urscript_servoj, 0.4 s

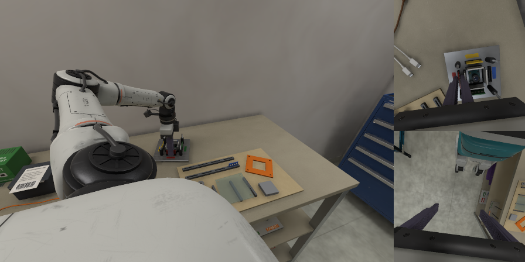R joints 125 30 -89 101 -56 102 -106, 371 -104 1205, 0 0 -100, 0 100 0, 128. L joints 70 111 -96 83 -79 67 130, 194 694 886, 0 0 -100, 35 94 0, 9. Torso joints 405. Base. Head 70 33. Camera 101 84 1394, 29 79 -54, 94 -34 0
servoj([2.1877, 0.5281, -1.5526, 1.7556, -0.9769, 1.7796, -1.8435]) # right
rq_move(0) # right
servoj([1.2243, 1.9317, -1.6670, 1.4520, -1.3875, 1.1730, 2.2636]) # left
rq_move(237) # left
set_torso([0.405])
set_base([0.000, 0.000, 0.0000])
set_head([1.2203, 0.5746])

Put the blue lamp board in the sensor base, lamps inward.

servoj([2.1879, 0.5294, -1.5524, 1.7569, -0.9768, 1.7794, -1.8433]) # right
servoj([1.2191, 1.9499, -1.6138, 1.4607, -1.3918, 1.2221, 2.2639]) # left
rq_move(235) # left
set_base([0.000, 0.000, 0.0002])
set_head([1.2191, 0.5745])
